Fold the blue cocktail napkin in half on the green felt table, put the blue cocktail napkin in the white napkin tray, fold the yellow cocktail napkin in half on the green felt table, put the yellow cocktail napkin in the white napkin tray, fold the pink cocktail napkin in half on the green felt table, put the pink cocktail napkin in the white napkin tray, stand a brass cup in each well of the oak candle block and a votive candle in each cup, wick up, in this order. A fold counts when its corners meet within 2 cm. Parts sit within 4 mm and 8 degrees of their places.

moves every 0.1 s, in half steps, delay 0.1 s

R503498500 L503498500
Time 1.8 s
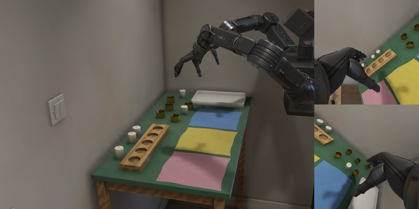C521 R563615706500600500405500532081t513490603i518589604m503590605r489590602l476588586e649572740 L528605615500600500595500468081t513510603i518411604m503410605r489410602l476412586e587572542

R503500500 L503500500
hold
Re496494501 Le497494500
Re494488503 Le496488498
Re494482503 Le494482497
Re493478504 Le494478497
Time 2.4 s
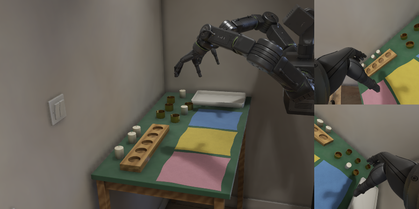C521 R563615706500600500405500532081t513490603i518589604m503590605r489590602l476588586e649571740 L528605615500600500595500468081t513510603i518411604m503410605r489410602l476412586e587571542

Re493474504 L501500499e493476495
Re491472505 Le493472495
Re490470507 Le492470494
Re490466507 Le490466495
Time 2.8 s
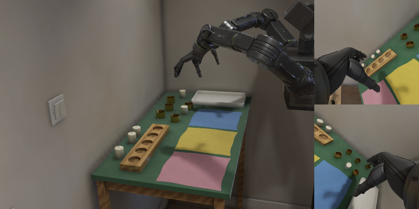C521 R563615706500600500405500533081t513490603i518589604m503590605r489590602l476588586e648567741 L528605615500600500595500468081t513510603i518411604m503410605r489410602l476412586e586567541

R501500499e487464507 Le490464495
Re487462507 Le489462497
Re487462507 L503500500e490460498
Re486464505 Le490462498
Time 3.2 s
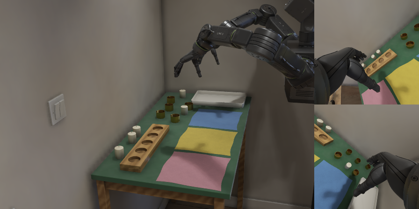C521 R563615706500600500405500532081t513490603i518589604m503590605r489590602l476588586e647561742 L528605615500600500595500468081t513510603i518411604m503410605r489410602l476412586e585561540

Re486466505 Le489464500
Re486466505 Le489464500
Re486466505 Le489464500
Re484466504 Le487464501
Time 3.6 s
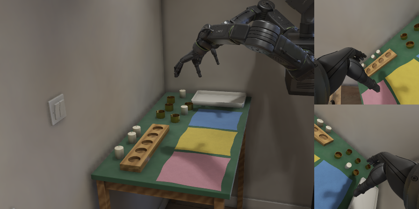C521 R562615706500600500405500532081t513490603i518589604m503590605r489590602l476588586e645555743 L528605615500600500595500468081t513510603i518411604m503410605r489410602l476412586e584555539

Re484466504 Le487464501
Re484466504 Le487462504
Re483468502 L504498499e487462504
R504498499e483470502 Le487464504
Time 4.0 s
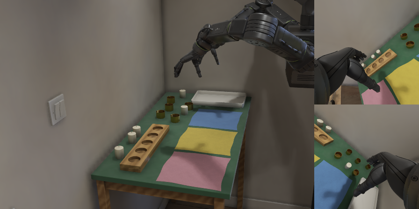C521 R563615706500600500405500533081t513490603i518589604m503590605r489590602l476588586e642550744 L528605615500600500595500468081t513510603i518411604m503410605r489410602l476412586e582549539

Re486476502 Le488470505
Re489480502 Le490476504
R503498500 L503498500
Re493490501 Le493488504
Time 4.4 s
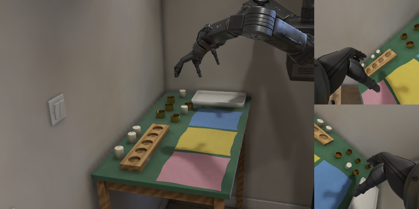C521 R563615706500600500405500532081t513490603i518589604m503590605r489590602l476588586e640545744 L528605615500600500595500468081t513510603i518411604m503410605r489410602l476412586e580544540

hold
hold
hold
hold
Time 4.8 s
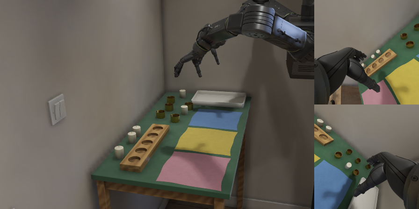C521 R563615706500600500405500532081t513490603i518589604m503590605r489590602l476588586e639544745 L528605615500600500595500468081t513510603i518411604m503410605r489410602l476412586e580542540

R500496500
R499496501 L499496501 B498500500
R494498503 L494498503 B496500500
R493498504 L491498502 B494500500
R488498505 L487498504 B493500500
R481498506 L481498506 B491500500
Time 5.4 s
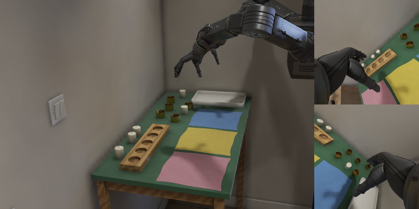C521 R563615706500600500405500532081t513490603i518589604m503590605r489590602l476588586e640544744 L528605615500600500595500468081t513510603i518411604m503410605r489410602l476412586e581542540

R476498509 L476498509 B488500500
R473498509 L473498509 B487500500
R471498510 L471496510 B486500500
R468498510 L468498510 B485500499
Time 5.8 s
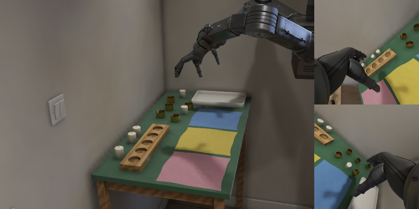C521 R563615706501600500405501532081t513490603i518589604m503590605r489590602l476588586e643545742 L529605615500600500595499468081t513510603i518411604m503410605r489410602l476412586e583542541

R465498513e477500486 L465498513 B484500499
R464498514e477500486 L464498514 B484500500
R464498514e474504486 L464498514 B484500500
R463498513e475504488 L464498511 B484500500
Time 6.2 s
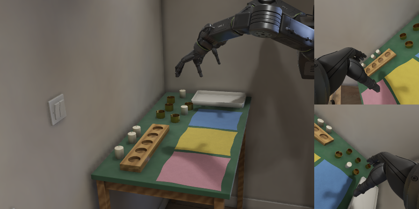C521 R564615706501600500405501533081t513490603i518589604m503590605r489590602l476588586e646545738 L529605615501600500595499467081t513510603i518411604m503410605r489410602l476412586e587542543

R464498511 L465500513 B485500500
R467498511 L467498511 B486500500
R470500511 L470498511 B487500500
R471500510 L471498510 B488500500
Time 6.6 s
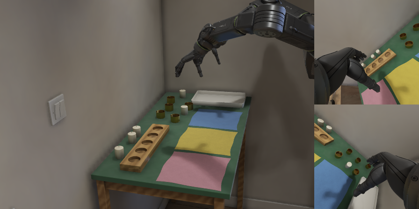C521 R564615706501600500405501533081t513490603i518589604m503590605r489590602l476588586e648545734 L529605615501600500595499467081t513510603i518411604m503410605r489410602l476412586e591543545

R476498509 L476498509 B489500500
R481498506 L480500508 B491500500
R486498505 L486498505 B493500500
R490498504 L490498504 B496500500
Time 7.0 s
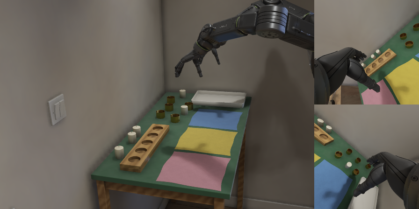C521 R564615706501600500405501533081t513490603i518589604m503590605r489590602l476588586e650546731 L529605615501600500595499468081t513510603i518411604m503410605r489410602l476412586e593544547

R494500503 Le498496513 B498500500
hold
hold
hold
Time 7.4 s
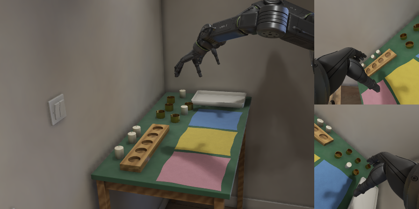C521 R563615706500600500405500533081t513490603i518589604m503590605r489590602l476588586e650547730 L528605615500600500595500467081t513510603i518411604m503410605r489410602l476412586e594543548

R503496500
hold
hold
hold
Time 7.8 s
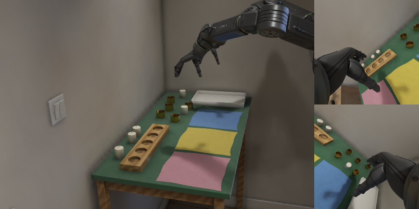C521 R563615706500600500405500533081t513490603i518589604m503590605r489590602l476588586e651547730 L528605615500600500595500467081t513510603i518411604m503410605r489410602l476412586e594543548

R501504504t500502501i500498501m500497500r500497500l500498501 L506506516t500498501i500502501m500503500r500503500l500502501e490512512
R501508507t500508501i500492501m500492500r500492500l500494503e498518507 L513514537t500492501i500508501m500508500r500508500l500506503e482522522
R501516516t500511501i500488501m500488500r500488500l500492504e498532513 L520528563t500489501i500512501m500512500r500512500l500508504e472538537
R499524520t500512500i500488500m500488500r500488500 L523540584t500488500i500512500m500512500r500512500
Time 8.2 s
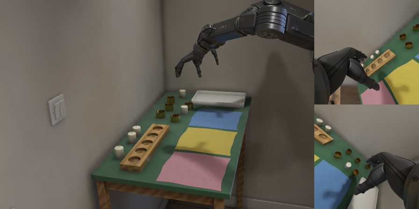C521 R563616707500600500405500533076t513495604i518583606m503584605r490584602l476584588e651548730 L529606619500600500595500468076t513505604i518417606m503416605r490416602l476416588e593544549

R497532527t500512500i500489500m500488500r500488500l501494503 L526548596t500488500i500511500m500512500r500512500l501506503
R497538527t500512500i500489500m500488500r500488500l501491502 L527552600t500488500i500511500m500512500r500512500l501509502
R498542524t500503500i500497500m500495500r500494500l500491502 L528556599t500497500i500501500m500502500r500506500l500509502
R498546521t500510500i500496500m500498500r500495500l500491501 L529562596t500489500i500504500m500502500r500505500l500509501
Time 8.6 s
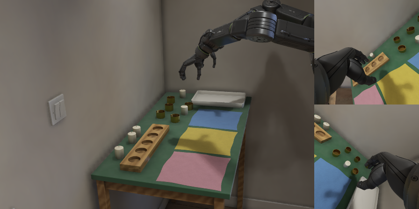C521 R562621711501600500405501533047t513509605i518569606m503569605r490569602l477574592e650553732 L533614634500600499595499468047t513491605i518431606m503431605r490431602l477426592e588549559

R498552521t500501500m500498500r500498500l500499500 L527566592t500499500m500502500r500502500l500501500e483534591
R498556521t500504500i500495500m500495500r500497500l500496500e493550507 L525570589t500496500i500505500m500505500r500504500l500504500e488538593
R496562520t500506499m500497499r500498500 L523574584t500499500i500504500m500505500
R496566520t501519496i500490498m500495499 L521580582t500489498i500505499m500502499
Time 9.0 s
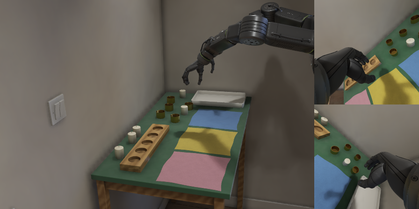C521 R561630714501600500405501532040t513513605i518565606m503566605r490566602l477568592e650558733 L537626650501600500595499468040t513487605i518434606m503434605r490435602l477432592e585554573

R496572520t500501500i500498500m500499500 L519584577t500499500i500502500m500502500
R496576517t500495501i500501500 L518588570e500582574
R497584514 L514594563i500499500e502602561
R495588513i500502500 L512600554e509608560
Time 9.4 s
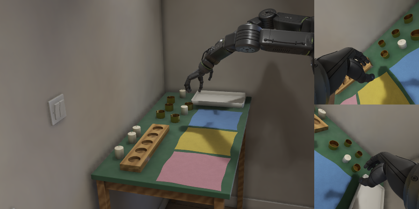C521 R560642718501600500405501533033t513517604i518562605m503564605r490565602l477566592e648566734 L540640663501600499595499468035t513484604i518437605m503436605r490436602l477434592e585564587

R493594510 L508606544e516600562
R493598510 L506610536
R493602507 L500612524
R493602504e472566466 L498612513
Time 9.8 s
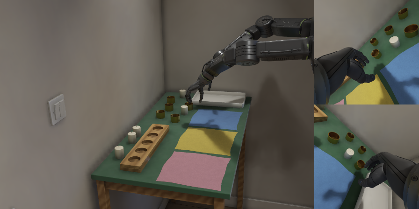C521 R558658720501600500405501533036t513515605i518563605m503564605r490565602l477566592e644575731 L541657671501600500595499468036t513485605i518436605m503436605r490436602l477434592e587580597

R496600501 L496606504
R496594498 L494598500
R497578497 L496580498
R497560497 L499560496e537566526
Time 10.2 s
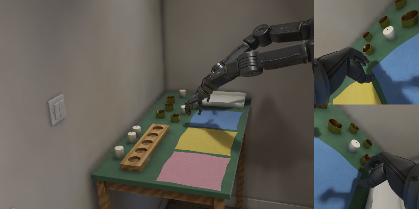C521 R557675721501600500405501532036t513515605i518564605m503564605r490565602l477566592e641586726 L540675673501600500595499467036t513485605i518436605m503436605r490436602l477434592e592594604

R500534497 L500536494
hold
R503502497
hold
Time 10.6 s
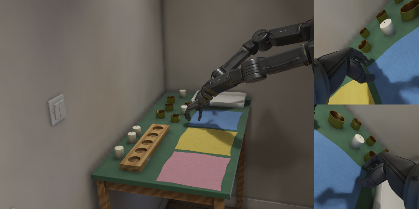C521 R557681721500600500405500533036t513515605i518563605m503564605r490565602l477566592e639592723 L539681673500600500595499468036t513485605i518436605m503436605r490436602l477434592e597602607

hold
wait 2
L504496496
R504496496 L506496495
L505496493
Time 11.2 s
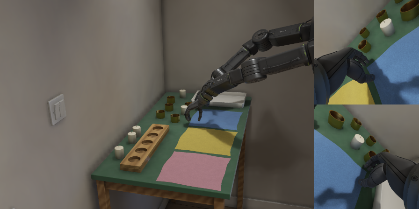C521 R557681721500600500405500533036t513515605i518563605m503564605r490565602l477566592e639592723 L539681672500600500595500468036t513485605i518436605m503436605r490436602l477434592e597602607

L505496493
hold
hold
hold
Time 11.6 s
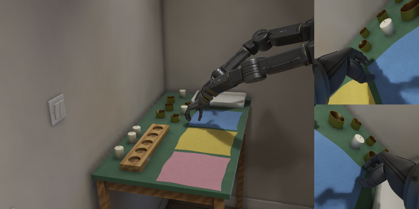C521 R557681721500600500405500533036t513515605i518564605m503564605r490565602l477566592e639592723 L540681672500600500595500468036t513485605i518436605m503436605r490436602l477434592e596602606

R504498496
R504502496 L503502497
R503506494 L503506497
R502510496 L503510497
R502512496 L503510497e515522508
R503512497 L503510497e517522506
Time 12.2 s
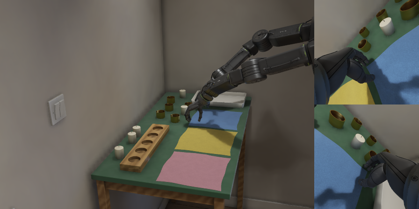C521 R557682721500600500405500533036t513515605i518564605m503564605r490565602l477566592e639593723 L539682672500600500595500468036t513485605i518436605m503436605r490436602l477434592e597603607

R503512497 L503510494e514522506
R503510497 L504510496e514518509
R503510497501500501500 L504510496e515518511
R503510497 L503510497e518518513
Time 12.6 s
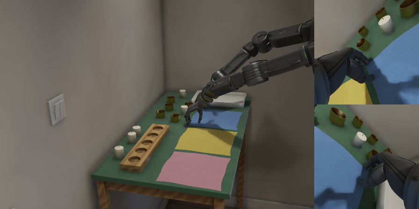C521 R557684721500600500405500533036t513515605i518564605m503564605r490565602l477566592e639594722 L539684672500600500595500467036t513485605i518436605m503436605r490436602l477434592e599606607

R504510496 L502510496e521516514
R504512496 L503510494
R503510494 L504510496
R502506496
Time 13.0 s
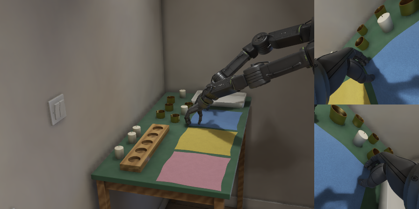C521 R557686721500600500405500533036t513515605i518563605m503564605r490565602l477566592e639596721 L539686672500600500595499468036t513485605i518436605m503436605r490436602l477434592e601608609

R503498497 L504496496
hold
hold
hold
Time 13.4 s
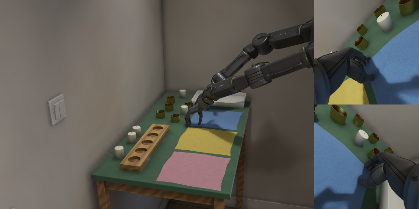C521 R557686721500600500405500533036t513515604i518564605m503564605r490565602l477566592e638597721 L539687672500600500595500468036t513485605i518436605m503436605r490436602l477434592e602609609

hold
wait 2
R503500497 L503498497
R503502497 L503502497
L504504496
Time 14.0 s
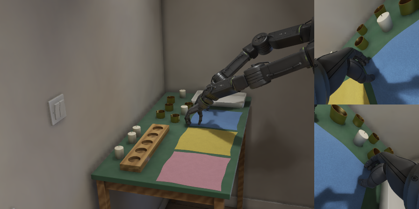C521 R557686721500600500405500533036t513515605i518563605m503564605r490565602l477566592e639596721 L539686672500600500595500468036t513485605i518436605m503436605r490436602l477434592e601609609

L504506496
R503504497
hold
hold
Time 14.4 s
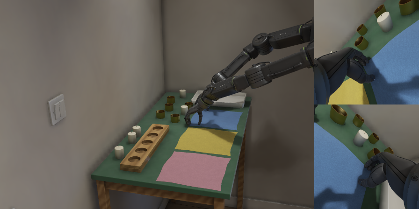C521 R557686721500600500405500533036t513515604i518564605m503564605r490565602l477566592e638597720 L539687672500600500595500468036t513485605i518437605m503437605r490436602l477434592e603609611

Rt500499500
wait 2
Rt500503500i500497500m500497500r500496500l500498500 L504504496t500496500i500503500m500503500r500504500l500502500
Rt500504500i500495500m500495500r500495500l500496500 Lt500495500i500504500m500505500r500505500l500504500
Rt500505500r500495500 Lr500505500
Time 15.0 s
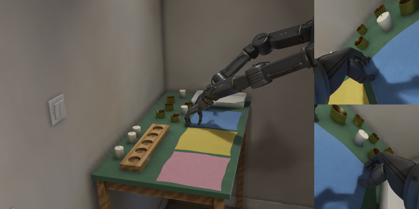C521 R557686721500600500405499533035t513515604i518563605m503564605r490563602l477565592e638597720 L539687672500600500595500468036t513485605i518437605m503437605r490438602l477435592e603609611

R501506499i500495500m500495500r500495500l500496500 Lt500494500i500504500m500505500r500505500l500504500
Rt500505500i500495500m500495500r500495500l500496500 Li500504500m500505500r500505500l500504500
R500504497t500505500i500495500m500495500r500495500l500496500 L502502496t500494500i500504500m500505500r500505500l500504500
Rt500501500i500494500m500495500r500495500l500495500 L502504496t500493500i500504500m500505500r500505500l500505500
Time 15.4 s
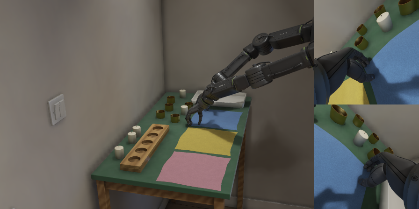C521 R557686721499600500405499533030t513516605i518560606m503557605r490556602l477560592e638597720 L540687672500600500595500467029t512484605i518442605m503442605r490444602l477440592e603609610

R503506497i500493500m500495500r500495500l500495500 Li500504500m500505500r500505500l500505500
R503506497i500494499m500495500r500494500l500494500 Lt500497499i500504500m500505500r500505500l500506500
Ri500498499m500495500r500494500l500494500 Li500505500m500505500r500505500l500506500
Rm500495500r500494500l500494500 L502504496i500505500m500505500r500505500l500506500
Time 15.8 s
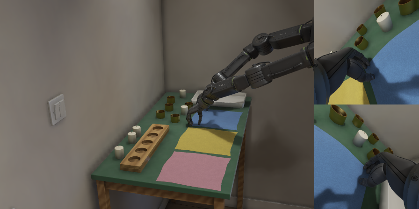C521 R557686721499600500405499533025t513517605i518558606m503551605r490550602l476553592e638597720 L540687672501600500595499468024t513484605i518447605m503448605r490450602l476447592e602609610

Rm500495500r500494500l501494500 Li500505500m500505500r500505500l501506500
Rm500495500r500494500l501494500 Li500506500m500505500r500506500l501506500
Rt500505499m500499499r500502500l500499500 Li500506500m500506500r500506500l500506500
Rt501518496i500492498m500496498 Li500507499m500506499r500506500l500506499
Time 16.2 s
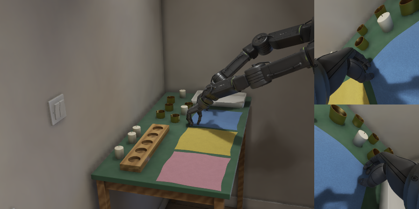C521 R556686721499600500405499533024t512516605i518557605m503548606r489543603l477546592e638597720 L539686672500600500595500468017t513481604i518451606m503453606r489457603l477454592e602609610

R507504496t503529491i499486496m501492496r500503500 Li500502499m500506499l500505499
Rt504532487i499482494m501491496 L507504496m500506500
R504502496t503521490i499485495m500493497r500498500l500499500 Lt500496500i500505499m501500500
Rt501512494i500489496m500494498r500497500l500497500 Lt501483496i499512496m500502498
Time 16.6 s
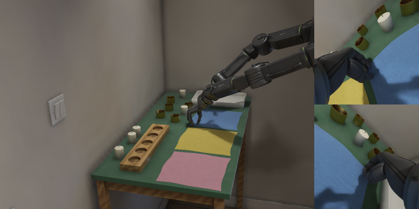C521 R557687721499600500405499533000t515542598i517547603m504541602r490546603l476548592e638597720 L539686672500600500595500468012t512480604i518451606m503460606r489462603l477460591e602609610

R503498497t498488507i501502502m499501503r500494500l500494500 L504498496500500500500t503472491i498518493m501505496
Rt498490507i501501502m500501504r500494500l501494499 Lt504469486i498521490m500508495
Rt499493506i500500502m500500503r500495499l501495499 Lt503478489i499515493m500507497
Rt499500502i500499501m500498501
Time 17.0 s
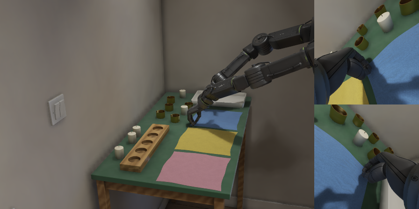C521 R557687721499600500405499533000t513534603i517547604m504539604r489540603l477541592e639597721 L539687672500600500595500468000t513464601i517459604m506462603r490462603l477460591e602609610

Rt499503501i500497501l500499500 Li498516492
Rt499504500i500496500 L503496497t499503503i500501500m497499501
R503498497t500506500i500495500 L504494496t499501504i500498501m498496502r500497500l500499501
R503494497i500494499 L504488496t499501503m498495502r500496500l500496500
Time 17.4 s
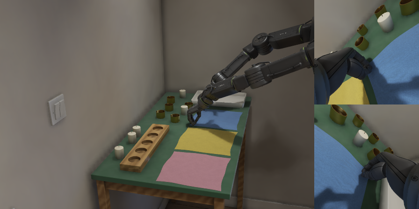C521 R557686721500600500405500533000t513535605i517545606m503539605r489538602l477540592e639597721 L539686672500600500595500468000t513466603i518459605m504462604r490462603l477460591e602609610

R504488496i500494498 L506484495t499497501m499497501
R504482496t501514495i499491497m500496498 L507480493t501494498i499505498m500501499e485498475
R504478496t503527488i498486494m501493496 L510478493t502484493i499510496m500504497e487502474
R506478497t505537480i498481491m502491495 L507478493t502487495i499508497e491504478
